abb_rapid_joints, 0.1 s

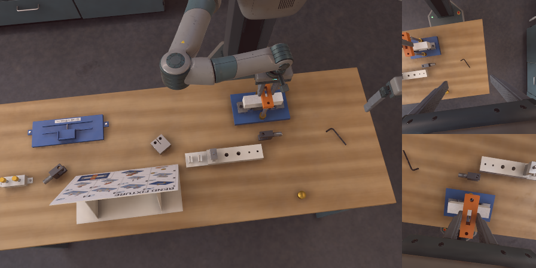R joints 98 29 -90 126 -83 89 97, 456 -80 164, 1 0 -100, -1 -100 0, 40. L joints 117 36 -94 81 -70 105 -133, 645 249 376, 0 0 -100, 0 100 0, 128. Torso joints 678. Base. Camera 1017 -410 1413, -32 4 -95, 12 99 0
T_ROB_R: MoveAbsJ [97.9,28.9,-90.1,126.0,-82.8,89.1,97.4], vmax, fine, tool0;
T_ROB_R: g_MoveTo 39.7;
T_ROB_L: MoveAbsJ [117.3,35.8,-93.9,81.0,-69.8,105.2,-132.9], vmax, fine, tool0;
T_ROB_L: g_MoveTo 128.0;
Set_torso [677.5];
Set_base [0.0,0.0,0.0];

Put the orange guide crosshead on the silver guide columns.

T_ROB_R: MoveAbsJ [97.3,29.4,-90.3,126.3,-83.5,88.6,96.7], vmax, fine, tool0;
T_ROB_R: g_MoveTo 29.6;
T_ROB_L: MoveAbsJ [117.3,35.8,-93.9,81.0,-69.8,105.1,-132.9], vmax, fine, tool0;
Set_base [0.2,-0.2,0.0];
